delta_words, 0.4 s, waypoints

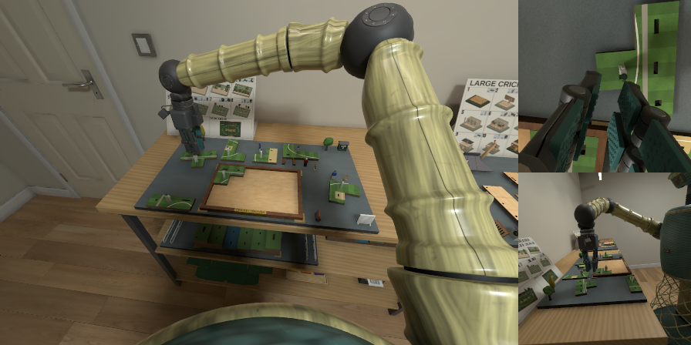R -229 401 585, 1 100 -1, 29 0 96, 19. Base. Head -7 42. Camera 510, 0 67 74, 100 0 0

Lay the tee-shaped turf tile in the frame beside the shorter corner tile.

R left 28 down 14 away 17 ccw 21 tipleft 1 B500500500 E500500
